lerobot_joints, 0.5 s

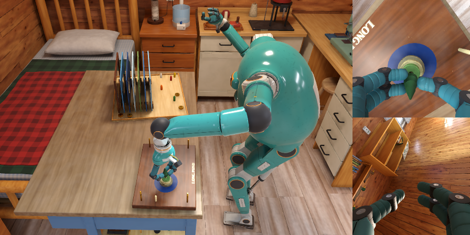R joints 15 44 48 114 -23 58 65, 377 -383 1192, 40 73 56, -88 13 46, 19, tips 0 -19 145, 12 18 147, -12 18 147. L joints 92 117 -86 98 -71 75 56, 369 569 902, -3 -2 -100, 55 83 -4, 12, tips 0 16 130, 12 -13 131, -12 -13 131. Torso joints 414. Base. Camera 161 1278 1765, 18 -76 -62, -97 -23 0
{"right_j1.pos": 14.8, "right_j2.pos": 44.0, "right_j3.pos": 48.1, "right_j4.pos": 113.7, "right_j5.pos": -23.2, "right_j6.pos": 57.8, "right_j7.pos": 64.6, "right_grip.pos": 15, "right_thumb_x.pos": 0.0, "right_thumb_y.pos": -19.0, "right_thumb_z.pos": 145.4, "right_index_x.pos": 11.5, "right_index_y.pos": 17.5, "right_index_z.pos": 146.8, "right_middle_x.pos": -11.5, "right_middle_y.pos": 17.6, "right_middle_z.pos": 146.8, "left_j1.pos": 91.5, "left_j2.pos": 117.0, "left_j3.pos": -86.0, "left_j4.pos": 97.7, "left_j5.pos": -70.7, "left_j6.pos": 75.0, "left_j7.pos": 55.8, "left_grip.pos": 9, "left_thumb_x.pos": 0.0, "left_thumb_y.pos": 16.1, "left_thumb_z.pos": 129.6, "left_index_x.pos": 11.5, "left_index_y.pos": -12.7, "left_index_z.pos": 130.8, "left_middle_x.pos": -11.5, "left_middle_y.pos": -13.1, "left_middle_z.pos": 130.7, "t1.pos": 414.0, "forward.pos": 0.0, "left.pos": 0.0, "turn_left.pos": 0.0}

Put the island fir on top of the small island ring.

{"right_j1.pos": 14.8, "right_j2.pos": 44.0, "right_j3.pos": 48.1, "right_j4.pos": 113.7, "right_j5.pos": -23.2, "right_j6.pos": 57.8, "right_j7.pos": 64.6, "right_grip.pos": 16, "right_thumb_x.pos": 0.0, "right_thumb_y.pos": -19.6, "right_thumb_z.pos": 145.5, "right_index_x.pos": 11.5, "right_index_y.pos": 17.9, "right_index_z.pos": 146.9, "right_middle_x.pos": -11.5, "right_middle_y.pos": 17.9, "right_middle_z.pos": 146.9, "left_j1.pos": 90.4, "left_j2.pos": 116.6, "left_j3.pos": -87.1, "left_j4.pos": 97.4, "left_j5.pos": -70.1, "left_j6.pos": 73.1, "left_j7.pos": 55.0, "left_grip.pos": 0, "left_thumb_x.pos": 0.0, "left_thumb_y.pos": 13.5, "left_thumb_z.pos": 128.8, "left_index_x.pos": 11.5, "left_index_y.pos": -9.6, "left_index_z.pos": 129.3, "left_middle_x.pos": -11.5, "left_middle_y.pos": -9.9, "left_middle_z.pos": 128.9, "t1.pos": 413.9, "forward.pos": -0.2, "left.pos": 0.0, "turn_left.pos": 0.0}
